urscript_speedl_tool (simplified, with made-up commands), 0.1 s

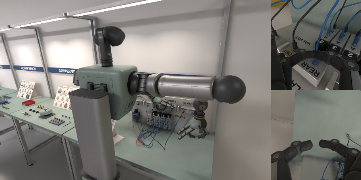R 345 571 764, 1 100 8, -99 0 15, 12, tips 0 -16 129, 23 102 129, 0 14 131, -23 103 129. L 220 559 1142, 59 80 -7, -71 56 42, 0, tips 0 7 127, 23 -88 141, 0 -4 130, -23 -78 145. Base. Camera 793, -2 31 95, 100 5 0

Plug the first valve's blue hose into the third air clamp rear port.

right: speedl(in_tool([-0.010, -0.006, 0.004, 0.00, 0.00, 0.00]), a=5)
right: rq_move(232)
right: set_thumb([0.000, 0.000, 0.000])
right: set_index([0.000, 0.000, 0.000])
right: set_middle([0.000, 0.000, 0.000])
right: set_ring([0.000, 0.000, 0.000])
left: speedl(in_tool([0.068, 0.015, -0.008, 0.00, 0.00, 0.00]), a=5)
left: rq_move(255)
left: set_thumb([0.000, 0.000, 0.000])
left: set_index([0.000, -0.007, -0.012])
left: set_middle([0.000, 0.000, 0.000])
left: set_ring([0.000, 0.000, 0.000])
set_base([0.000, 0.000, 0.00])
